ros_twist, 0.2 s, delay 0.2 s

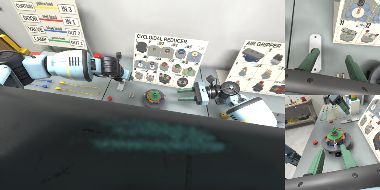R 400 -139 968, -5 94 -34, 100 6 0, 40. L 496 184 949, 53 -12 -84, -21 -98 0, 66. Base. Camera 76 12 1430, 53 9 -84, 17 -99 0

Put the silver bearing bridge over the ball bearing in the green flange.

right_twist: {linear: {x: 0.000, y: 0.000, z: 0.000}, angular: {x: 0.00, y: 0.00, z: 0.00}}
right_gripper: {position: 0.040}
left_twist: {linear: {x: 0.034, y: 0.079, z: -0.101}, angular: {x: -0.01, y: -0.01, z: 0.33}}
left_gripper: {position: 0.066}
cmd_vel: {linear: {x: 0.000, y: 0.000}, angular: {z: 0.00}}
